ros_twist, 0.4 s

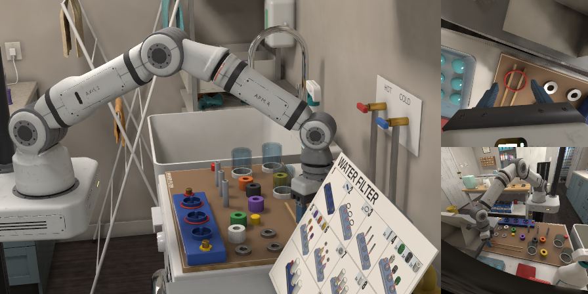R 706 -236 56, 0 0 -100, -87 -49 0, 70. Base. Camera 450 -1549 708, 3 94 -33, 100 -5 -3

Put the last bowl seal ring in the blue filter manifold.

twist: {linear: {x: -0.006, y: 0.001, z: -0.021}, angular: {x: 0.00, y: 0.00, z: 0.00}}
gripper: {position: 0.070}
cmd_vel: {linear: {x: 0.000, y: 0.000}, angular: {z: 0.000}}
